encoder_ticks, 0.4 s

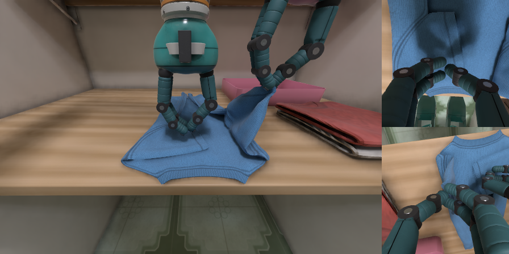R joints 110 68 -69 126 102 -83 -5, 398 -111 924, -1 12 -99, 4 99 12, 0, tips 0 -4 146, 12 7 148, -12 3 146. L joints 119 45 -89 115 -86 75 7, 400 17 843, 0 0 -100, 4 -100 0, 0, tips 0 8 145, 12 -7 146, -12 -7 146. Torso joints 396. Base. Head 2 28. Camera 188 3 950, 88 3 -47, 3 -100 0
3301,2823,1263,3478,3209,1098,1993,0,0,-4,146,12,7,148,-12,3,146,3401,2556,1035,3352,1074,2905,2125,0,0,8,145,12,-7,146,-12,-7,146,396,0,0,2048,2070,2367

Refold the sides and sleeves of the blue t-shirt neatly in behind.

3301,2823,1263,3478,3209,1098,1993,0,0,5,142,12,-2,144,-12,-1,145,3390,2552,1028,3351,1059,2898,2128,36,0,27,145,12,-25,146,-12,-25,146,396,0,0,2048,2070,2367
